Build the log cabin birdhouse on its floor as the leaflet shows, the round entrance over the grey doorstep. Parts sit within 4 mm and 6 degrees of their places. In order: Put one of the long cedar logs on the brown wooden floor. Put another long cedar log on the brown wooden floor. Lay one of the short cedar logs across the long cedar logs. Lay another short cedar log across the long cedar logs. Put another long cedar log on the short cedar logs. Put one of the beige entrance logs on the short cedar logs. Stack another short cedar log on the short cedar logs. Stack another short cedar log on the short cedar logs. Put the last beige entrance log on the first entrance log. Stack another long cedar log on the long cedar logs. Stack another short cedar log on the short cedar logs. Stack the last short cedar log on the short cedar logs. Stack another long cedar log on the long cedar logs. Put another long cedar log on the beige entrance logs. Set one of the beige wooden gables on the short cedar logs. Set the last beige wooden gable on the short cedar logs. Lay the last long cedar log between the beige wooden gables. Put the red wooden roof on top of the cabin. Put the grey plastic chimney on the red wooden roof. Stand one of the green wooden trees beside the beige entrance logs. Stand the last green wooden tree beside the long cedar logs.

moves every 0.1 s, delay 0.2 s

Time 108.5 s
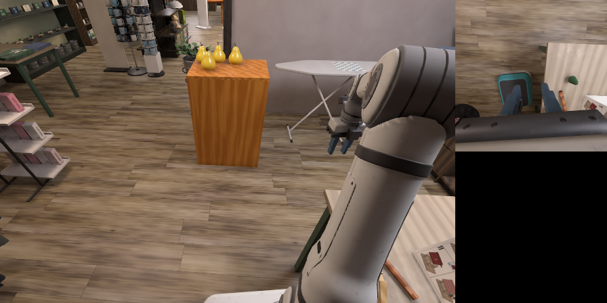C542 R595622386500600500600500505036e556529308 E496542

hold
B499500500
B496500497
B492501491
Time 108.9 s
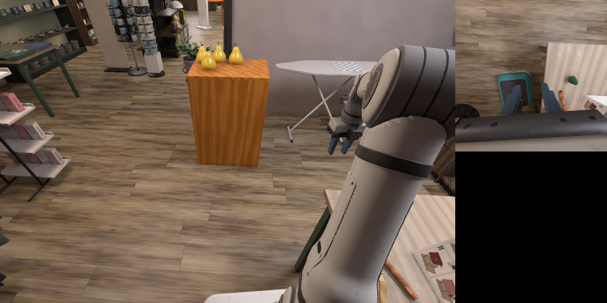C542 R595622386500600500600500505036e556529308 E496542

B486501483
B477501484
B470500484
B464499484
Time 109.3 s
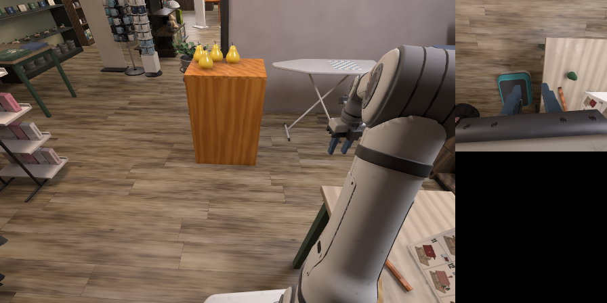C542 R595622386500600500600500505036e555529309 E496542

B458499479
R501500500 B452499474
B448499471
B445498467
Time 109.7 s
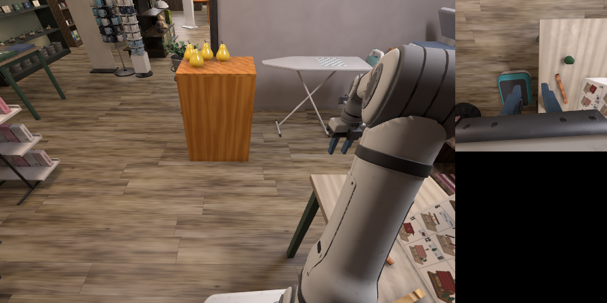C542 R595622386500600500600500505036e555529311 E496542

B442499461
B440500457
R500500498 B440500455
R501500499 B440500455
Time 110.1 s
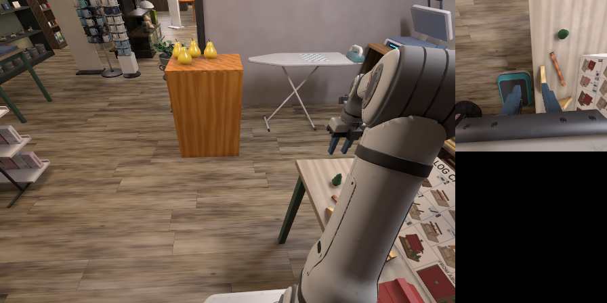C542 R595622386500600500600500505036e555529312 E496542

B440501451
B442501451
B446501452
B450502452
